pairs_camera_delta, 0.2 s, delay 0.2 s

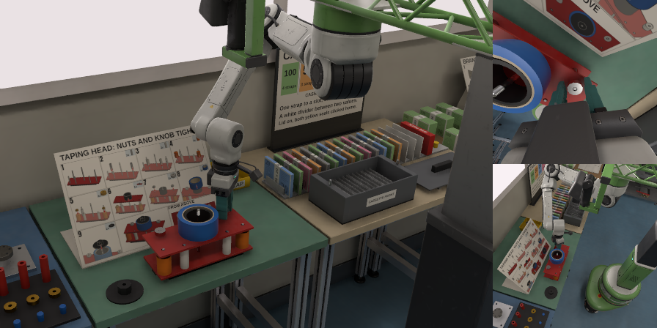R -59 125 1574, -4 89 46, 25 -44 86, 36. Base. Camera 931, 4 -89 -46

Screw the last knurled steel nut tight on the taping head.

position x=+0 y=+0 z=+0 rotation rx=+0.2 ry=-15.2 rz=-8.0 grip=-36 | base forward=+0 left=+0 turn_left=+0.0
